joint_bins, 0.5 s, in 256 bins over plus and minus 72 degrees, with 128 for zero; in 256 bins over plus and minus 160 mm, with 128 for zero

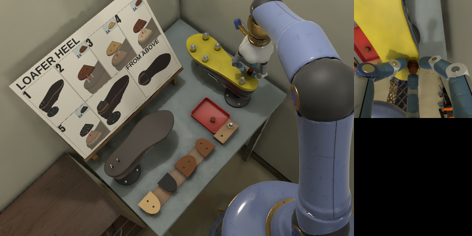R joints 23 25 -17 100 8 57 94, 428 -272 162, -1 0 -100, -74 -68 1, 23, tips 0 -19 146, 17 9 147, -17 10 147. Torso joints 513. Base. Camera 206 227 1008, 30 -26 -92, -74 -68 -5

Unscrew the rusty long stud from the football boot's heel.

121 130 119 128 133 128 179 40 128 128 128 128 128 128 128 128 128 128 128 128 128
